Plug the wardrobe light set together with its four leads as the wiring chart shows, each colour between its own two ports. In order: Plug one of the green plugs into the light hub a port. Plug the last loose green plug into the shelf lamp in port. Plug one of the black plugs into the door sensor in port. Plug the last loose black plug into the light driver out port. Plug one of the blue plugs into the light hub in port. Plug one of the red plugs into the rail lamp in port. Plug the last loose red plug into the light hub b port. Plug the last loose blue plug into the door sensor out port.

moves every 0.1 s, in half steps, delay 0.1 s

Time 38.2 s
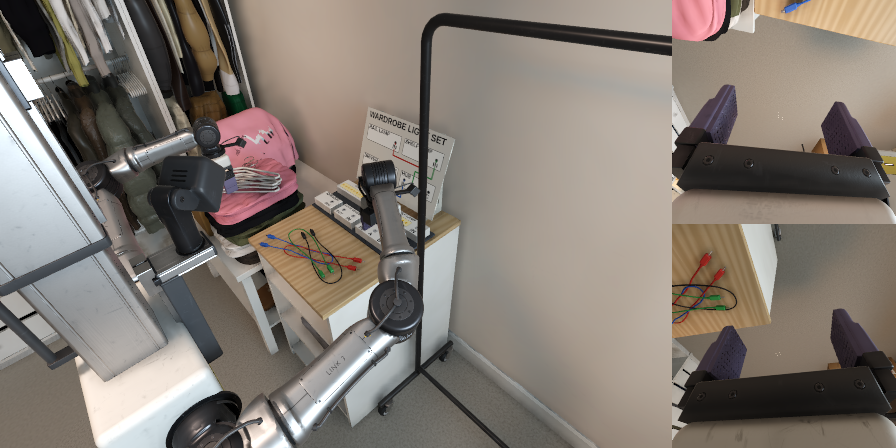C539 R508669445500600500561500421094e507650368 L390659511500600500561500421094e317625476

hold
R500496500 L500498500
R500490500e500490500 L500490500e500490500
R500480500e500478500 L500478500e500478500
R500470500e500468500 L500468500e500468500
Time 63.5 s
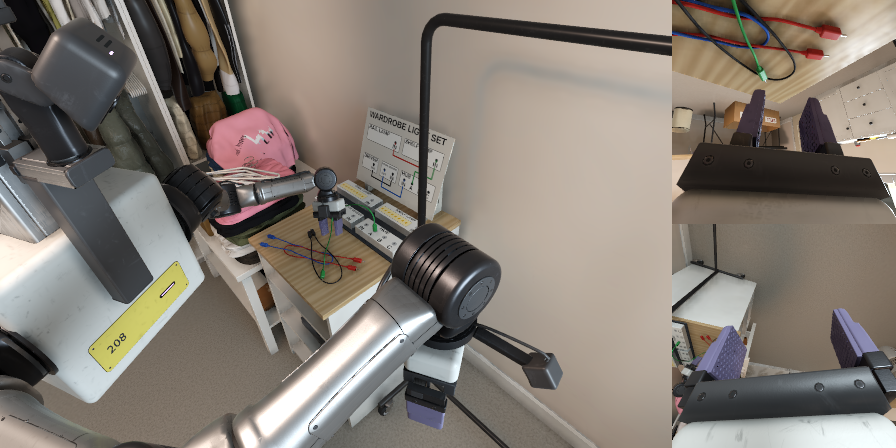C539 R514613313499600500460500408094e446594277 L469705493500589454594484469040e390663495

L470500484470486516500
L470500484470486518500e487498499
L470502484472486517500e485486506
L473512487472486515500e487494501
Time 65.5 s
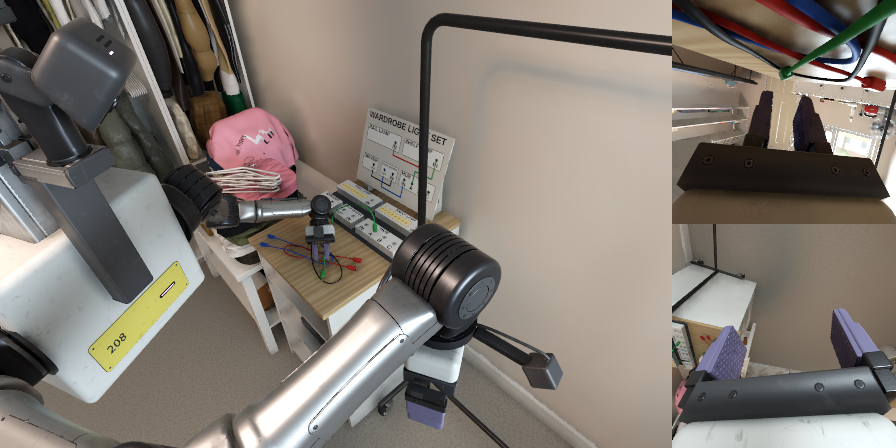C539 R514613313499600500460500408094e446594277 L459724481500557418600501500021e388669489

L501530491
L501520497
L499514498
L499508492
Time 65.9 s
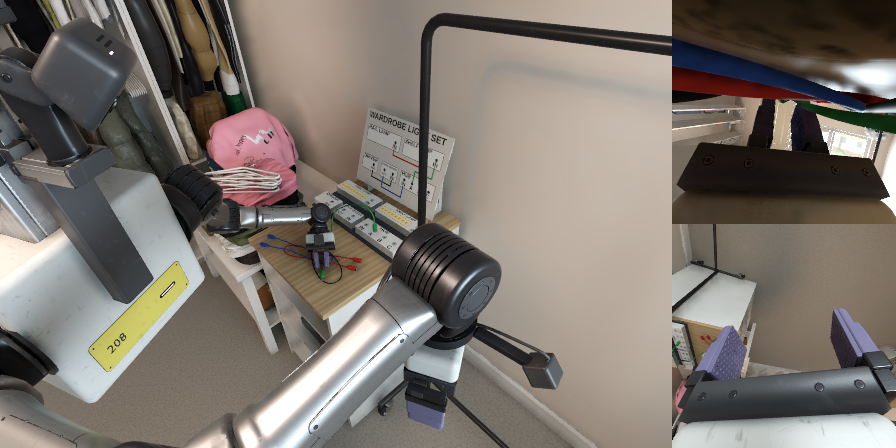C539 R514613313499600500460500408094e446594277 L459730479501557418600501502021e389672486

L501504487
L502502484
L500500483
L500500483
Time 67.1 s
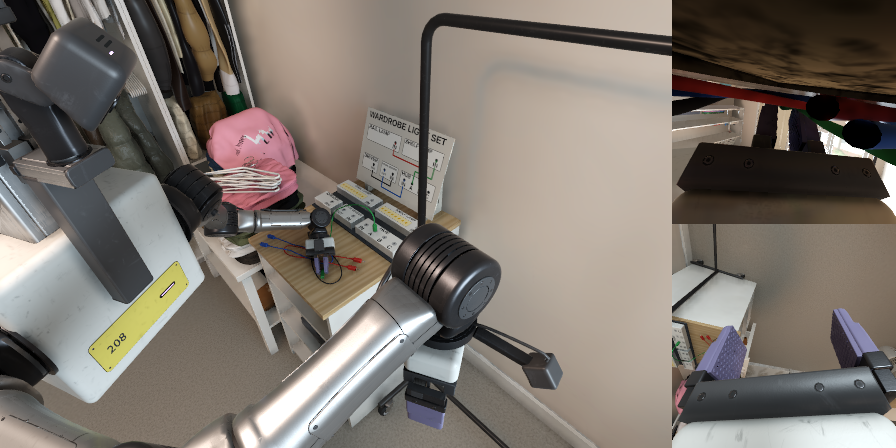C539 R514613313499600500460500408094e446594277 L459730474502557418600501502013e387673484

hold
hold
hold
L500486500504502499500
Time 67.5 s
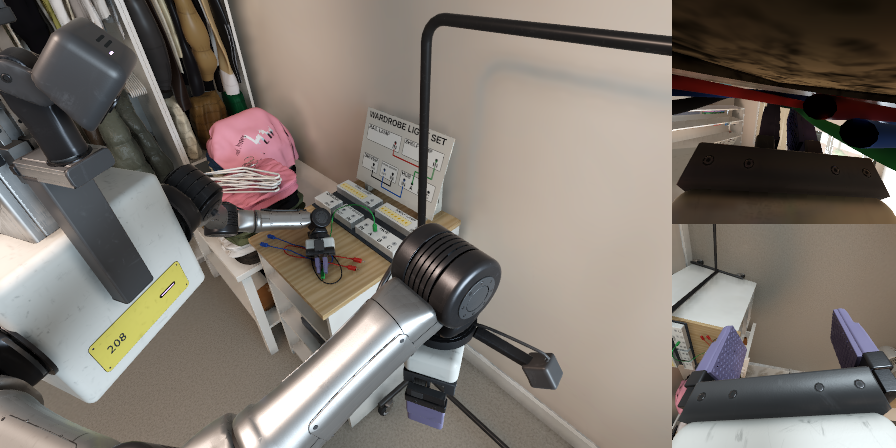C539 R514613313499600500460500408094e446594277 L459730474502557418600501502012e387673484

L498468501507504495500
L499446503510506494500
L499432503514508492500
L511426506518510491500
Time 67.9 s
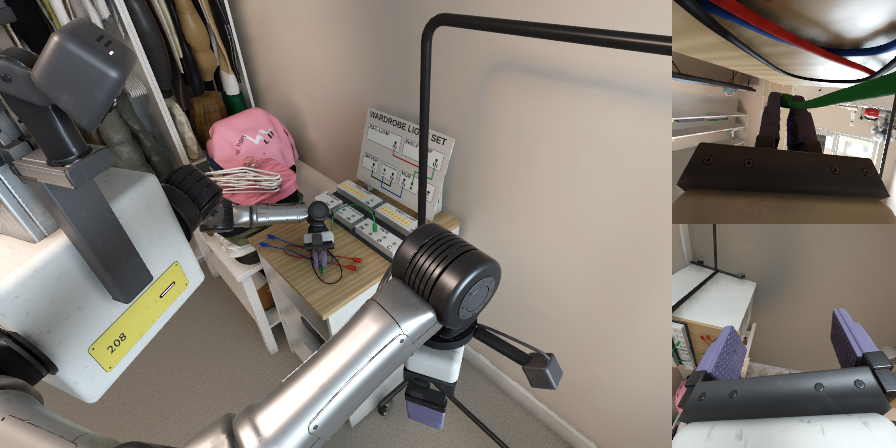C539 R514613313499600500460500408094e446594277 L459722474501562422600497499012e384670486

L526430512522512490500
L546446519525512488500
L559462527527514487500
L570472531528516485500
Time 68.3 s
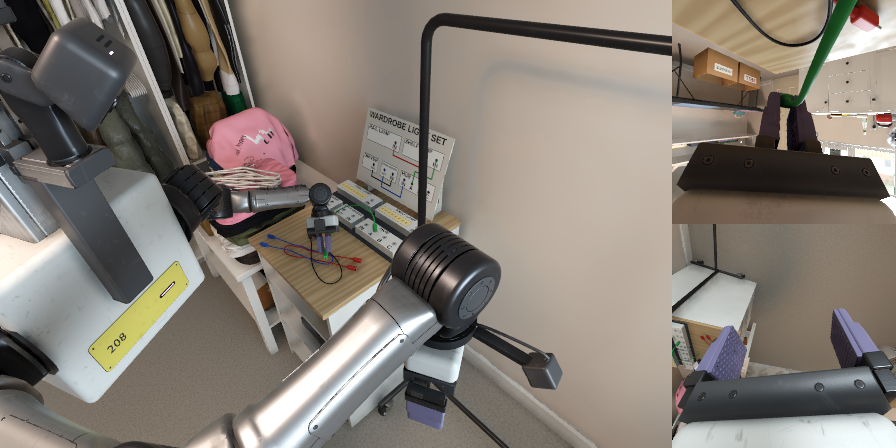C539 R514613313499600500460500408094e446594277 L465709478500575434599490489012e384663492

L575476533530516484500
L575478533532514483500
L575478533532514483500
L575476533531516486500
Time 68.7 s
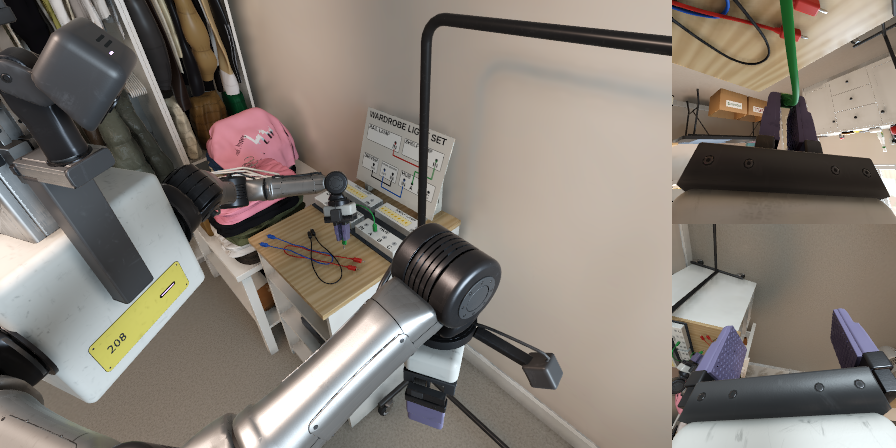C539 R514613313499600500460500408094e446594277 L481703485503588453595483474012e397658499

L575476533531516486500
L577474535530514484500
L576474535530514484500
L576476535532516483500
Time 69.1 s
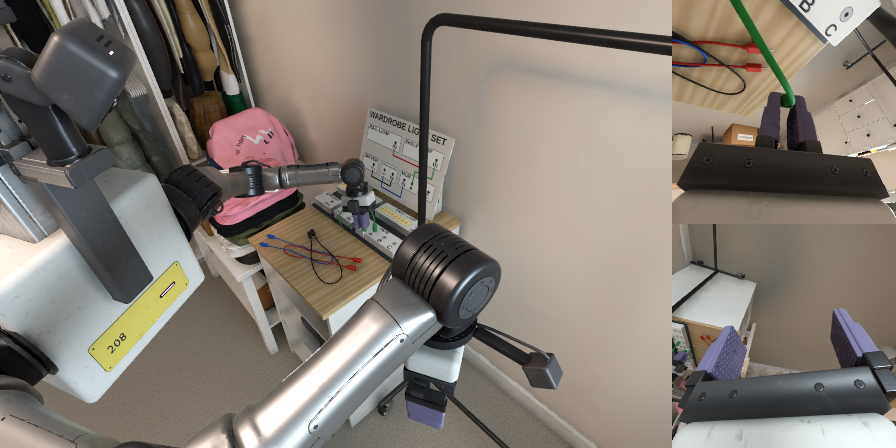C539 R514613313499600500460500408094e446594277 L498698492509596473589481459012e410652503

L575480533532516483500
L570488531530516484500
L566496528531516486500
L564502527533514485500
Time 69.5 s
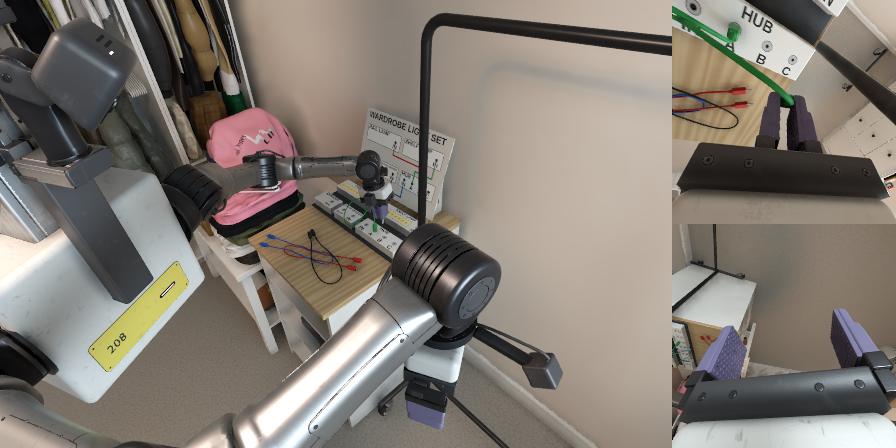C539 R514613313499600500460500408094e446594277 L514695499518598494581482444012e422645505

L563504525532514483500e541472501
L561506524530516484500
L559506525530516484500
L559508525530516484500
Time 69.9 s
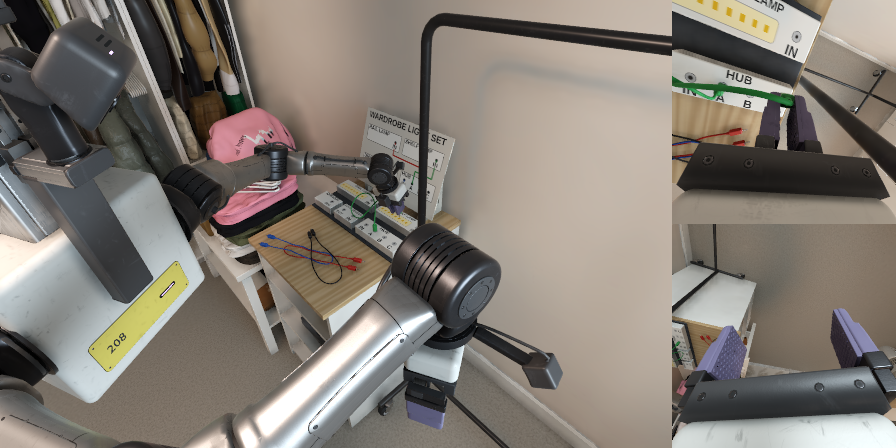C539 R514613313499600500460500408094e446594277 L527695505529595515572488432012e432639505

L557512521528514485500
L548526518525512488500
L536542516520510490500
L523558510514508492500
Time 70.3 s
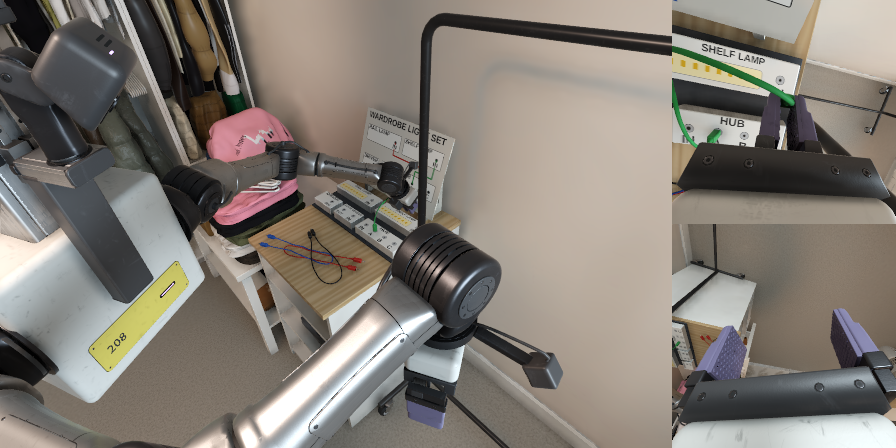C539 R514613313499600500460500408094e446594277 L539699510540587530564497423012e440638503

L515564505510506494500
L508554503507504495500
L503538501505502496500
L501520502
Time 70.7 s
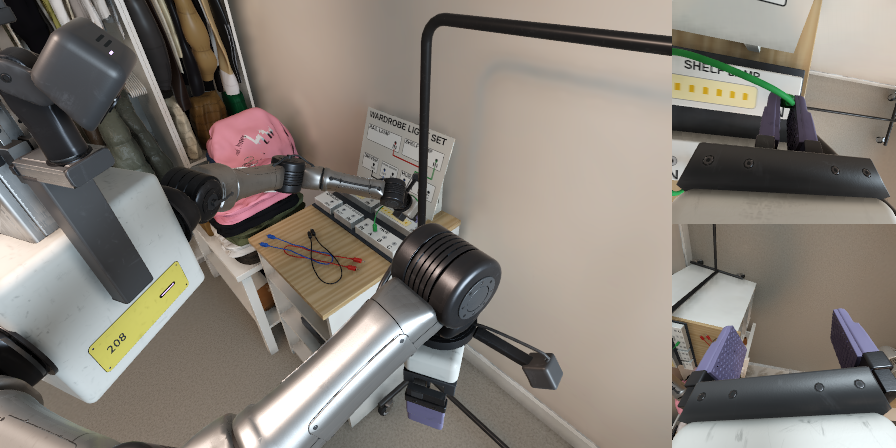C539 R514613313499600500460500408094e446594277 L542710512545583534561500421012e443647498

hold
hold
hold
L497516497
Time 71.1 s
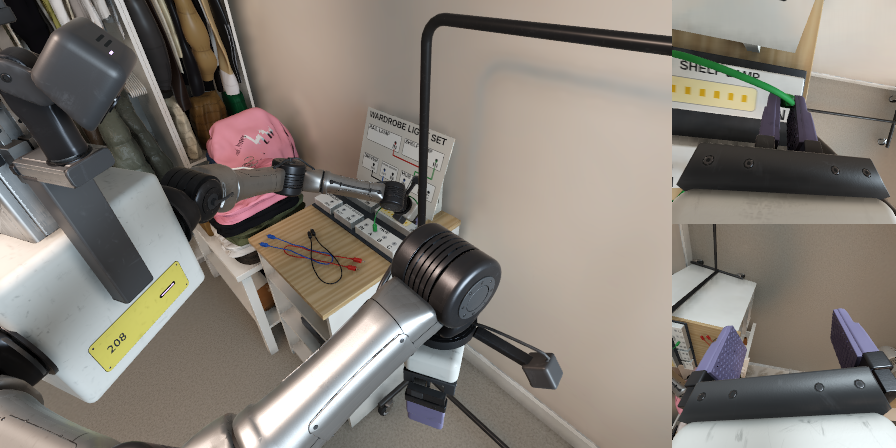C539 R514613313499600500460500408094e446594277 L542712512545582535561500421012e443649497

L495530498
L497528497
L499516498
L501508502
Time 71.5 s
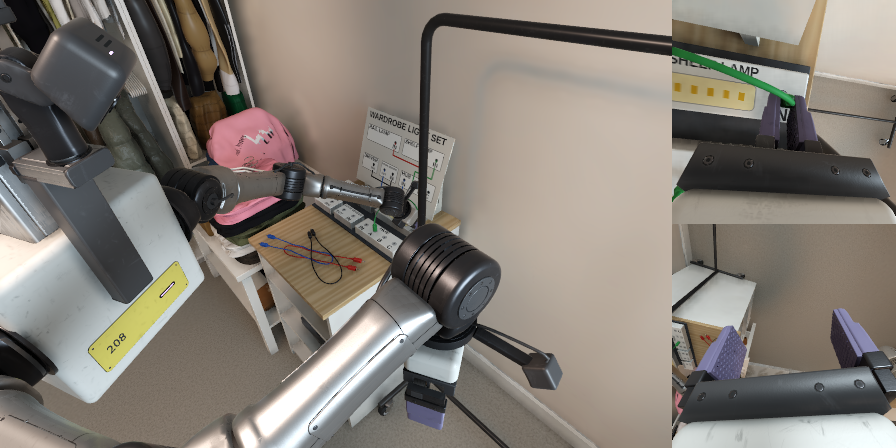C539 R514613313499600500460500408094e446594277 L541717511545582535561500421012e443651495

L501506504
hold
L503504503
hold
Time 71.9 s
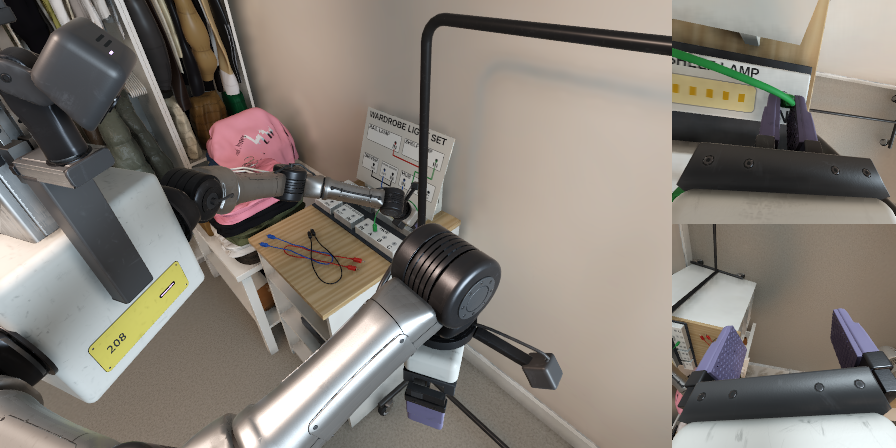C539 R514613313499600500460500408094e446594277 L541718512545582535561500421012e443652495

L503504501
hold
hold
hold
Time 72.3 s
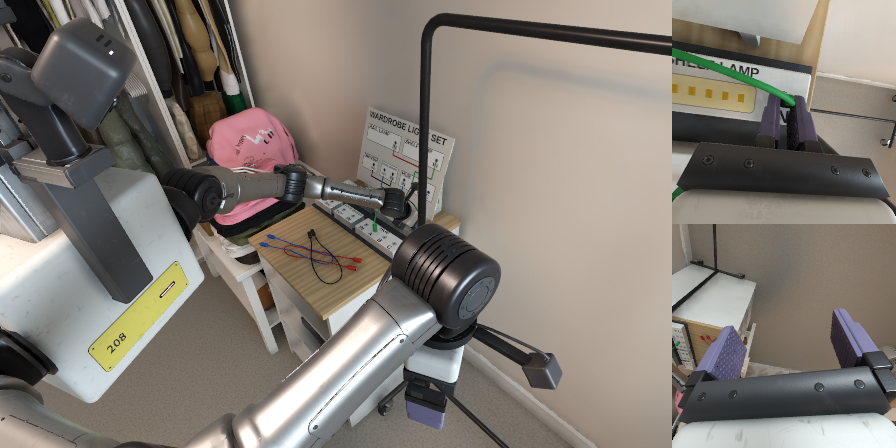C539 R514613313499600500460500408094e446594277 L541718512545582535561500421012e443652495

hold
L503508501
L503516501
L503518501
L500520500
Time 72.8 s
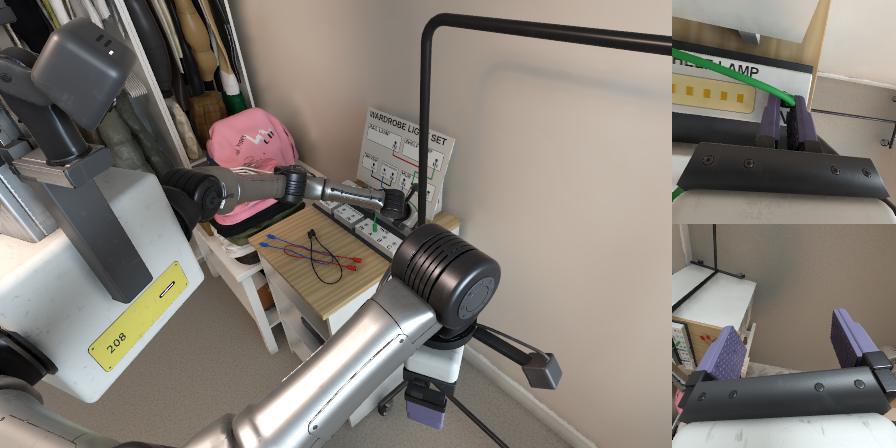C539 R514613313499600500460500408094e446594277 L541719512545582535561500421012e444653494

L500516500
hold
L501506502
L503500501
L503498501
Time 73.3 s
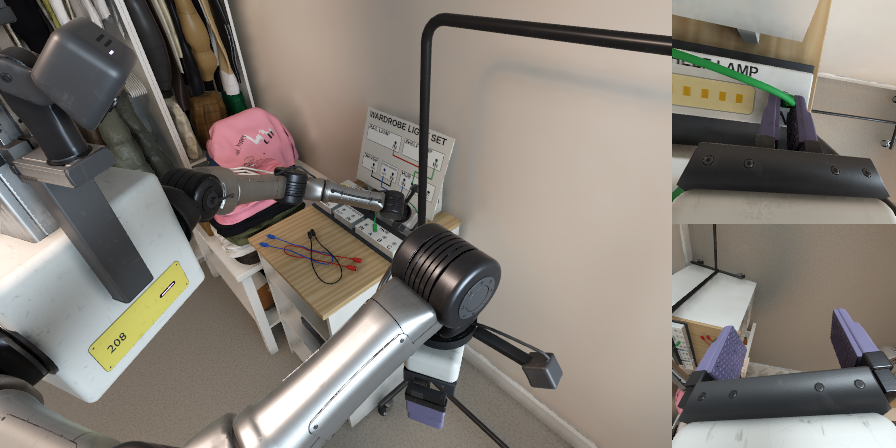C539 R514613313499600500460500408094e446594277 L541720512545582535561500421012e443654494

hold
hold
L502498499500500500514
hold
hold
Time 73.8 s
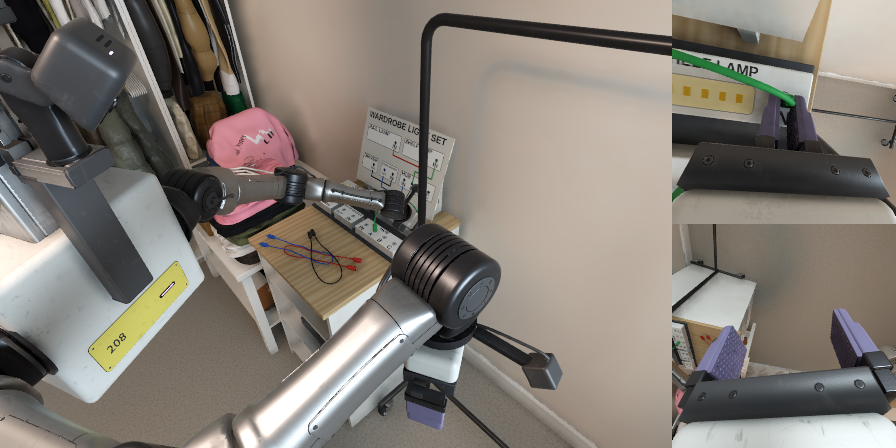C539 R514613313499600500460500408094e446594277 L541720512545583535561500421012e444654494

hold
hold
hold
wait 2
L495492498
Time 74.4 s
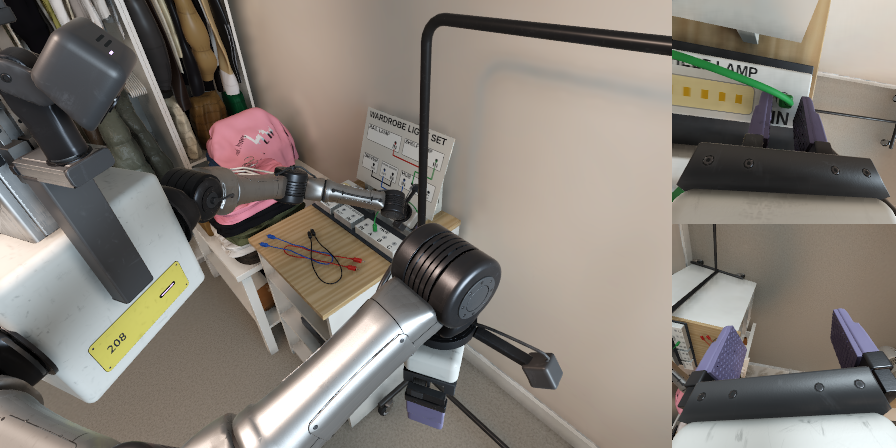C539 R514613313499600500460500408094e446594277 L542720512545582535561500421026e444654494

L491478493
L483456489501502502500
L479436484502506506500e483438541
L479418484504510509500
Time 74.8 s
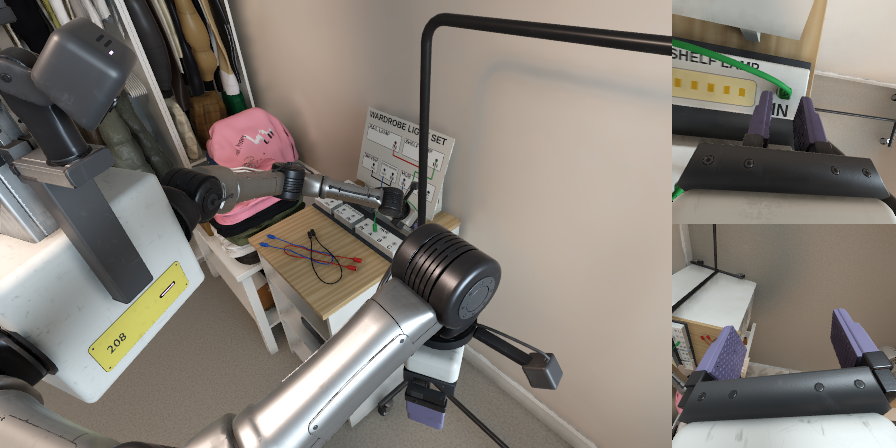C539 R514613313499600500460500408094e446594277 L539715510545582535561500421026e441650497

L480410486504512516500
L474422482505514519500
L465442475507518523500
L456468468506522528500
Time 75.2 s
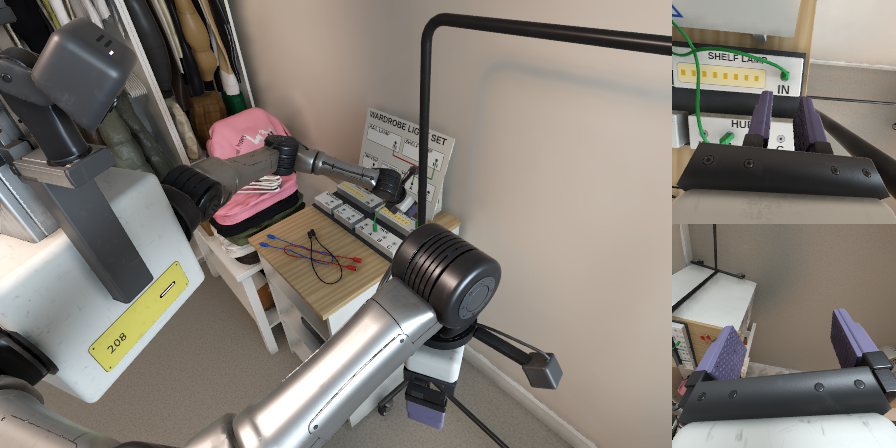C539 R514613313499600500460500408094e446594277 L535697507540585534553509416026e440632505

L452484465507524529514
L450490464507524529500
L446492465507524529500
L446494469508524531500
